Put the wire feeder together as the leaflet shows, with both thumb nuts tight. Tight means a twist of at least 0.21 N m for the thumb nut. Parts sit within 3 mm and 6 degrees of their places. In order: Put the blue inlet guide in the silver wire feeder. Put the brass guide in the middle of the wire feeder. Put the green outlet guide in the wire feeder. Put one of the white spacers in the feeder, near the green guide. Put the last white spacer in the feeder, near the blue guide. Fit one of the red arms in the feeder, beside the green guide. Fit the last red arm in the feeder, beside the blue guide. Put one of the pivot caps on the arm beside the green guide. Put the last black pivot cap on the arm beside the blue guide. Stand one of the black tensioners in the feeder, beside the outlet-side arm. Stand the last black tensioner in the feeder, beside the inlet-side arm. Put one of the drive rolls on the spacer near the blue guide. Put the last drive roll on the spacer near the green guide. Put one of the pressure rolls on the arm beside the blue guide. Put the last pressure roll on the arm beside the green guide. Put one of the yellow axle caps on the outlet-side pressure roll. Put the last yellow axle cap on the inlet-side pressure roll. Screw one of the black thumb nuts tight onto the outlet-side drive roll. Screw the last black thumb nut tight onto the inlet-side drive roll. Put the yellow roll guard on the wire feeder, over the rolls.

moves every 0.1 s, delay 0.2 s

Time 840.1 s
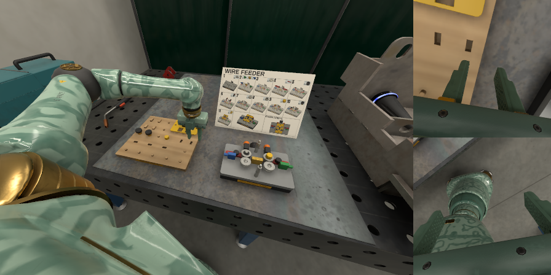C543 R576542255500600499582499443110e619505200 L485605361501600500597499476036e417535336 E535544

L452507517
L456506516
L466506512
L478506508
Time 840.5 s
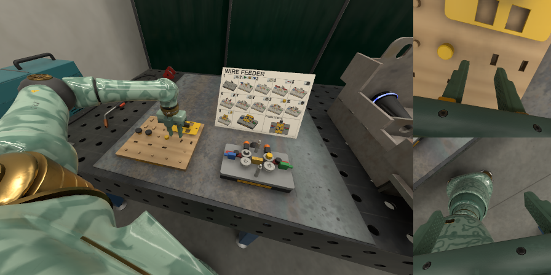C543 R576542255500600499582499443110e619505200 L463609369501600500597499476036e404538328 E535544

L489503504
hold
hold
hold
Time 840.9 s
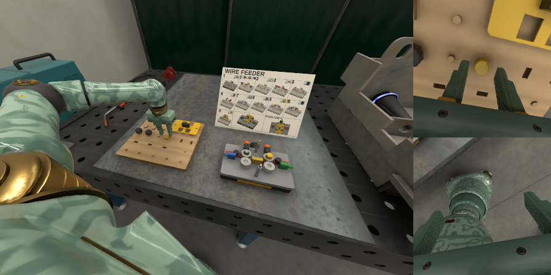C543 R576542255500600499582499443110e619505200 L452611373501600500597499476036e399539325 E535544

hold
hold
L501499499
hold
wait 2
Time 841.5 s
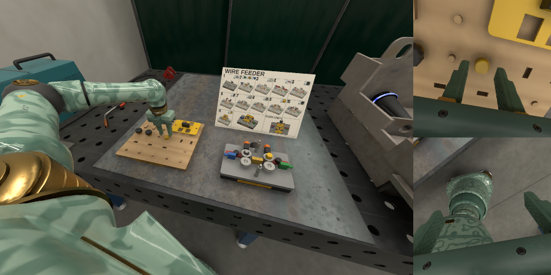C543 R576542255500600499582499443110e619505200 L452611373501600500597499476036e399539325 E535544

L500504499
L500509499
L500511499
L500509499
L500505499
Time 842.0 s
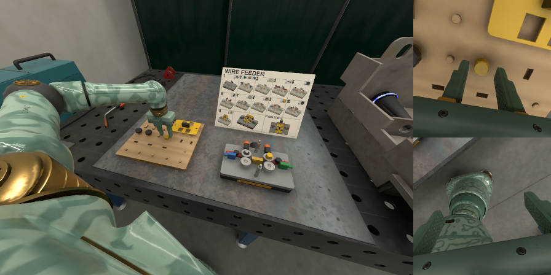C543 R576542255500600499582499443110e619505200 L452613373501600500597499476036e400539325 E535544

hold
hold
L499500500500500500476
hold
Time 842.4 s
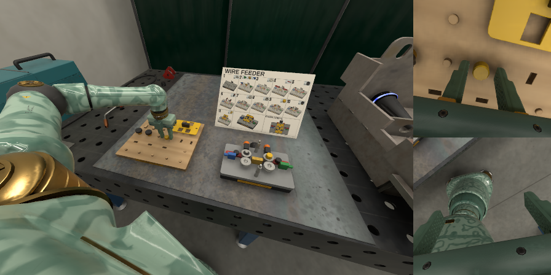C543 R576542255500600499582499443110e619505200 L452616372501600500597499476036e400540325 E535544

hold
hold
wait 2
L500493500
L502486499
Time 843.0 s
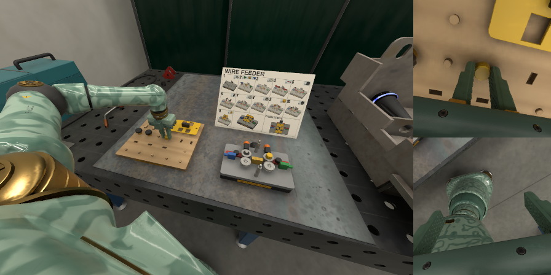C543 R576542255500600499582499443110e619505200 L452616373501600500597499476021e400540325 E535544

L508481496
L517481493
L533485487e512492510
L545490482e523491517
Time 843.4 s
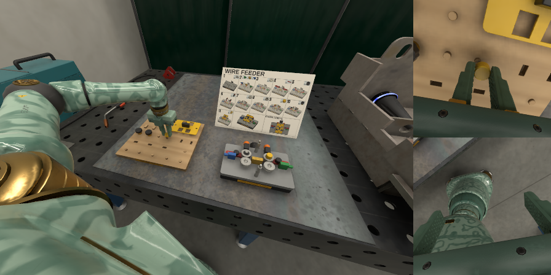C543 R576542255500600499582499443110e619505200 L455609371501600501597499477021e400539325 E535544

L551492481
L552493480
L552493479
L551493479
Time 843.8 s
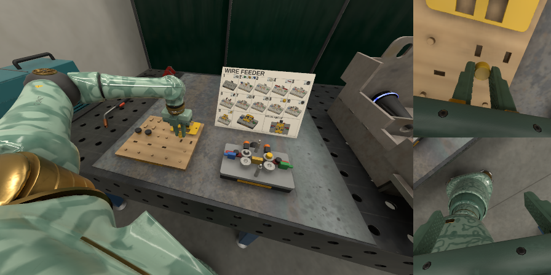C543 R576542255500600499582499443110e619504200 L474605364500600500597500477021e408535331 E535544

L552493479e540489515
L552493479
L551492480
L551492480
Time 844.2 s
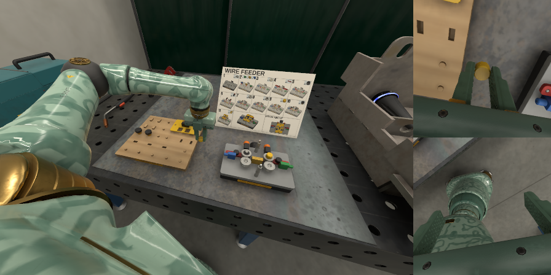C543 R576542255501600499582499443110e619504200 L497602354500600500597500476021e425532339 E535544

L552493479
L552493479
L550493480
L545495482499501499500e543496495
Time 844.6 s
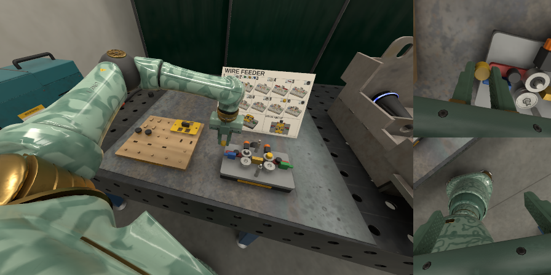C543 R576542255501600499582499443110e619504200 L517599346500600500597500477021e446529342 E535544

L534499487e535496494
L522503491e521502496
L510503496
hold
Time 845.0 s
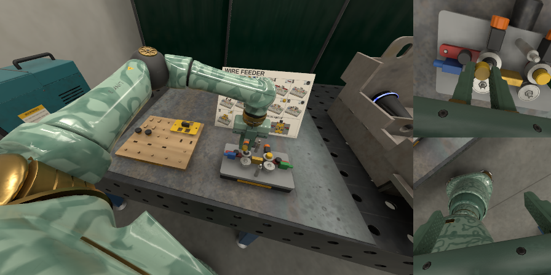C543 R576542255501600499582499443110e619504200 L538598338500600499597500476021e465527340 E535544

hold
hold
hold
hold
hold
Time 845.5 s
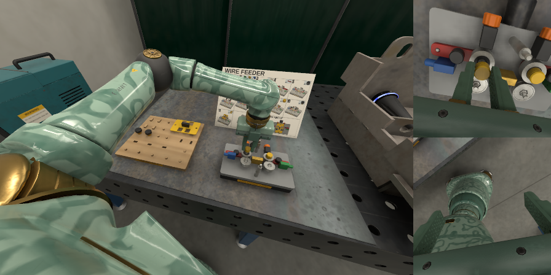C543 R576542255500600499582499443110e619504200 L539598337501600499597499476021e468528340 E535544

L499499500
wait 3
L500502500
L500505500501500500500
L500505500
L500505499
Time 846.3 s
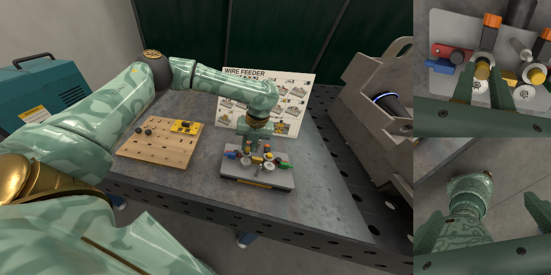C543 R576542255500600499582499443110e619504200 L539599338501600499597499476021e468528340 E535544

L499506499
L499509500
L500512500
L500510500
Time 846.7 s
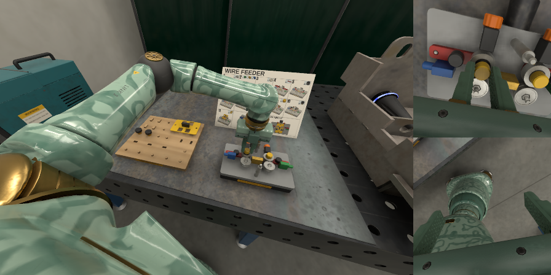C543 R576542255500600499582499443110e619504200 L539602338501600500597499476021e468529340 E535544

L500511500
L500510500
L500505500
L500500500
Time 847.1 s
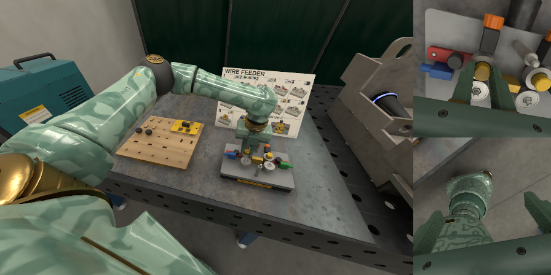C543 R576542255501600499582499443110e619504200 L540603338501600500597499476021e469531341 E535544

L500497500
L500495500
hold
L500495499
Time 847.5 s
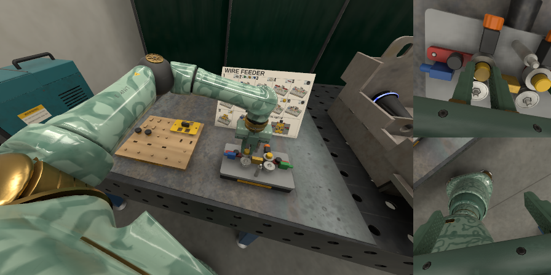C543 R576542255500600499582499443110e619504199 L539602337501600499597499476021e468530340 E535544

hold
hold
L500498499500500500510
L500500499500500500507
hold
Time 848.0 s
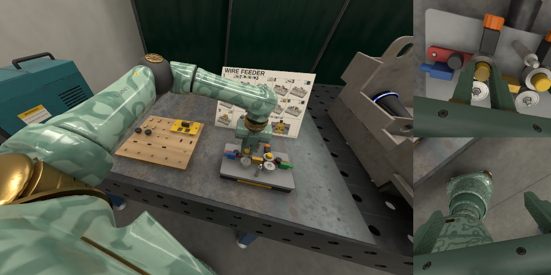C543 R576542255500600499582499443110e619504199 L539602337501600500597499476021e468530340 E535544

L499500500
L499493500
L498486500500499500500
L490483502500496500500
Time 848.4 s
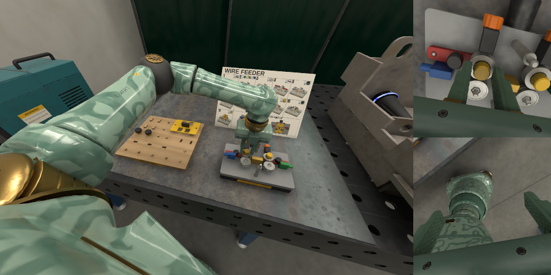C543 R576542255500600499582499443110e619504200 L539602338501600500597499476028e468530340 E535544

L479484507500493500517
L464493512500488500500e466491504
L453501516500483501500e457493503
L448505517499481501500
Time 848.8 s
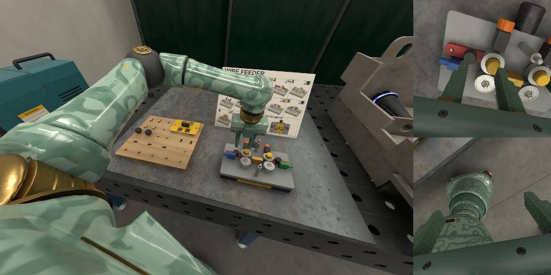C543 R576542255500600499582499443110e619504200 L533595340501600500599499484045e463526341 E535544

L447505517499481500500
L447506517500481500500
L447506518500480501500
L447505518500480501500
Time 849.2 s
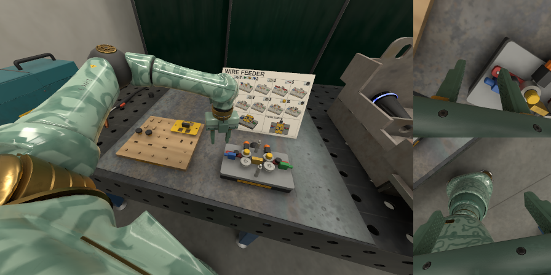C543 R576543255500600499582499443110e619505200 L511598348502600500599498512045e442526342 E535544

L447505518500481501500
L447505518500481501500
L447506517500481501500
L447506518500481501500
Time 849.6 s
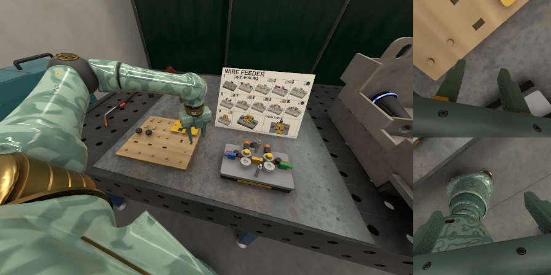C543 R576542255500600499582499443110e619505200 L490600355501600500593499538045e421529337 E535544

L447505518500481501500
L448504518500481500500
L448505518500481500500
L447505517500481501500
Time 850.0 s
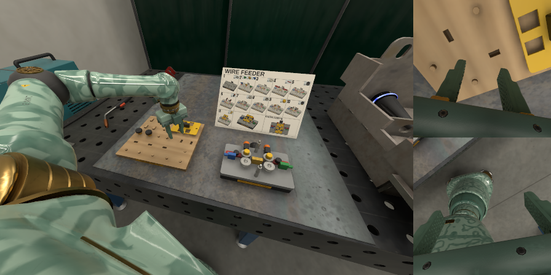C543 R576542255500600499582499443110e619505200 L464603364501600500575499566045e404534328 E535544

L447505517500481501500
L448505517500481500500
L449505518500482500500
L450505517500482501500
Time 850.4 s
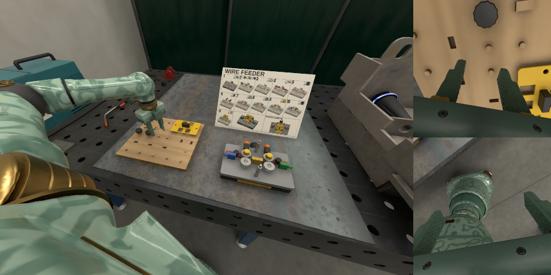C543 R576542255500600499582499443110e619505200 L441605373501600500553499585045e394538320 E535544

L454505516500483501500
L464505512501487501500
L477504508501492501500
L489502504501496500500
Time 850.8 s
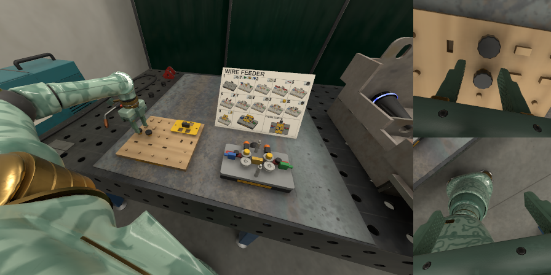C543 R576542255500600499582499443110e619505200 L420607380501600500529500596045e390539315 E535544

hold
L500500500500500501500
hold
hold
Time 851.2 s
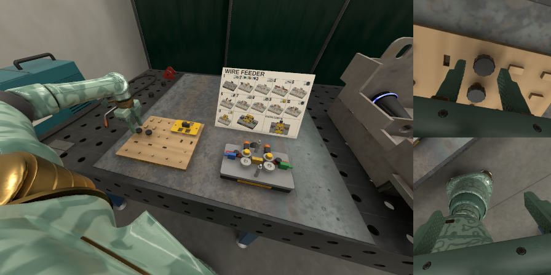C543 R576542255500600499582499443110e619505200 L416608381501600501524499597045e389540314 E535544

L500503501
L500507503
L500509502
L500508500
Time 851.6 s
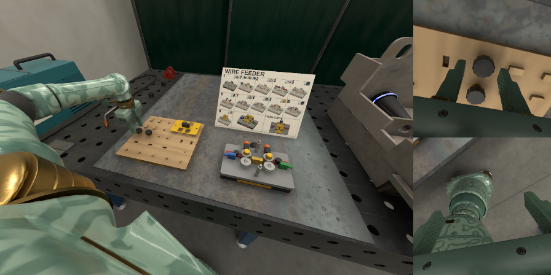C543 R576542255500600499582499443110e619505200 L416610382500600500524500597045e389540315 E535544

L500505499
hold
hold
L500499500500500500476
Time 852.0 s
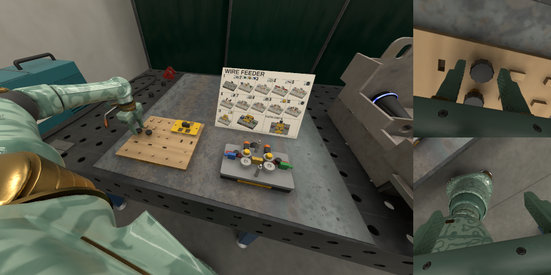C543 R576542255500600499582499443110e619505200 L416613382500600500524500597045e390540316 E535544

hold
hold
hold
hold
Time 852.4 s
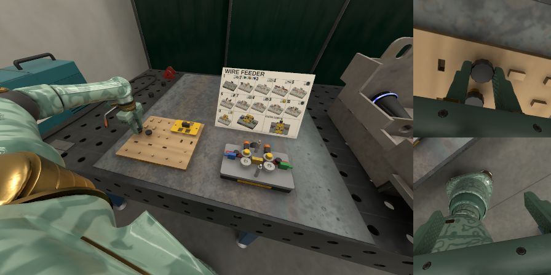C543 R576542255500600499582499443110e619505200 L416613382500600500524500597030e390540316 E535544

hold
L500493500
L501486499
L506480497500497500500
L514477494500494501500
L529482487500487501500
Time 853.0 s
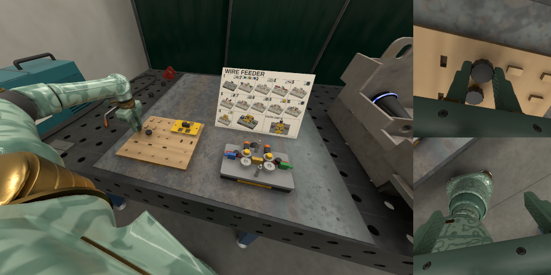C543 R576542255500600499582499443110e619505200 L416609382500600500523500597030e390540315 E535544

L544489482500481500500
L550493480499479500500
L551495479499478499500
L552496478500477499500
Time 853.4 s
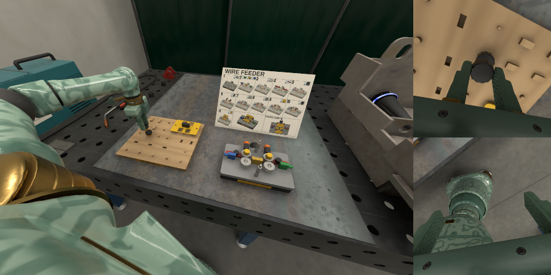C543 R576542255501600499582499443110e619505200 L431602376499600501501499600030e390539315 E535544

L552496478500478499500
L552495478499478499500e520491520
L552495478499477500500
L552495479500477500500
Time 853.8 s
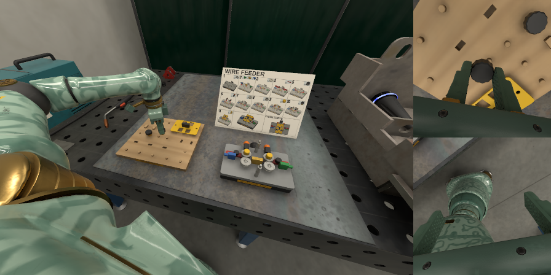C543 R576542255501600499582499443110e619505200 L454600367500600501468499595030e395538321 E535544

L552495478500478499500
L552495478500478499500
L552495479500478499500
L551495479500478499500e542484518
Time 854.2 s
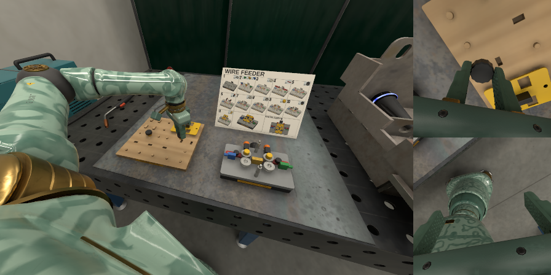C543 R576543255501600499582499443110e619505200 L473598358499600501441499580030e407533330 E535544

L551494479500478499500
L552494479500477499500
L552495478500477499500
L552495478500478499500
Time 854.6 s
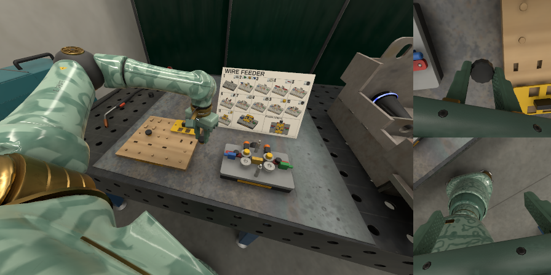C543 R576542255501600499582499443110e619505200 L499596348499600500415499552030e426526338 E535544

L552494479500478499500
L551494479500478499500
L551495479500478499500
L552497479500477498500
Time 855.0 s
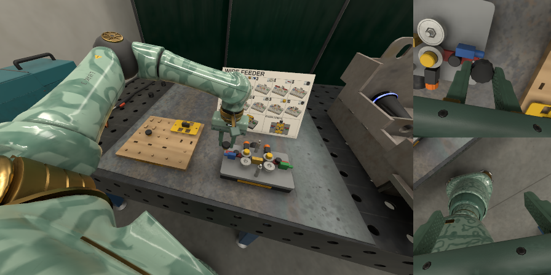C543 R576542255501600499582499443110e619504200 L519594339499600500403499525030e449520341 E535544

L552498479500477498500
L550499480500479499500
L546501481501480499500
L535504485501485499500
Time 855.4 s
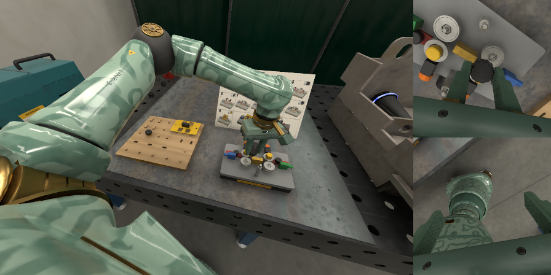C543 R576542255501600499582499443110e619504200 L541593330500600500400500490030e472516336 E535544

L523505491500490499500
L511503496
hold
hold
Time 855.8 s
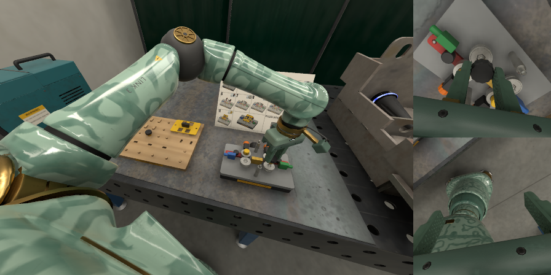C543 R576542255501600499582499443110e619505200 L557595323500600500406500467030e488517330 E535544

hold
L500503500
L499506500
L499507500
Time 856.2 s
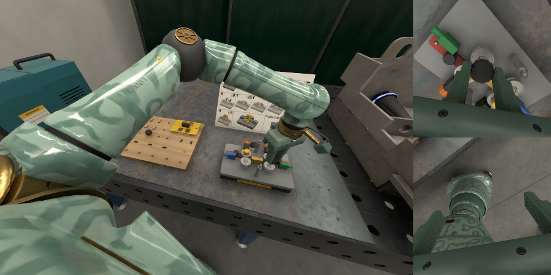C543 R576542255500600499582499443110e619505200 L558595323500600500406500467030e488517329 E535544

L499506500
L499505499
L499505499
hold
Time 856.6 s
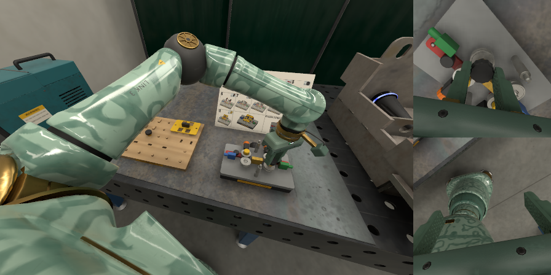C543 R576542255500600499582499443110e619505200 L557598323500600500406500467030e489519330 E535544

hold
hold
L500502499500524500504
L500502499499549500500
L500502499499557500500
